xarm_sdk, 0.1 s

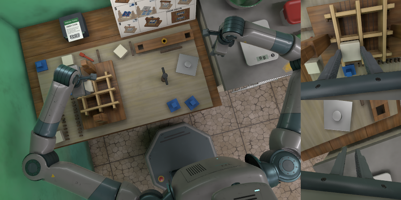R 594 -240 142, 0 -1 -100, 84 -54 0, 24. L 612 397 122, 0 0 -100, -100 5 0, 55. Base. Camera 358 155 1199, 9 -3 -100, -30 -95 0
right.set_servo_cartesian([594.2, -240.4, 141.7, 179.8, 0.4, 57.6])
right.set_gripper_position(161)
left.set_servo_cartesian([612.3, 396.7, 121.8, -179.8, 0.1, -92.7])
left.set_gripper_position(363)
base.move(0.0, 0.0, 0.0)

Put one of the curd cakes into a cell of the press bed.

right.set_servo_cartesian([594.1, -240.4, 141.5, 179.9, 0.3, 57.6])
left.set_servo_cartesian([612.1, 396.5, 114.3, -179.8, 0.1, -92.7])
left.set_gripper_position(338)
base.move(0.0, -0.1, 0.0)
